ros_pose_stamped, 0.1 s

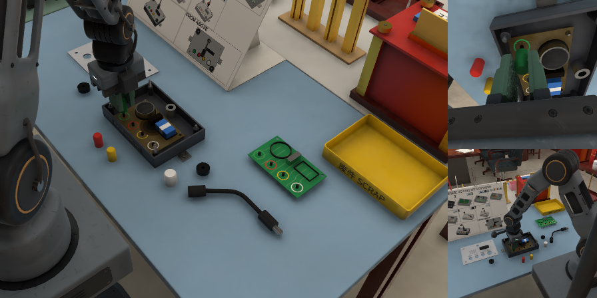R 365 217 64, 1 0 -100, 100 1 1, 16. Base. Camera 10 -482 787, 45 48 -75, 76 -65 4
pose: {position: {x: 0.3654, y: 0.2167, z: 0.0638}, orientation: {x: 0.704, y: 0.710, z: 0.004, w: 0.003}}
gripper: {position: 0.0161}
base: {forward: 0.0000, left: 0.0000, turn_left: 0.000}

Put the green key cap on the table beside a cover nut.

pose: {position: {x: 0.3654, y: 0.2168, z: 0.0727}, orientation: {x: 0.704, y: 0.710, z: 0.003, w: 0.003}}
gripper: {position: 0.0002}
base: {forward: 0.0002, left: 0.0000, turn_left: 0.000}
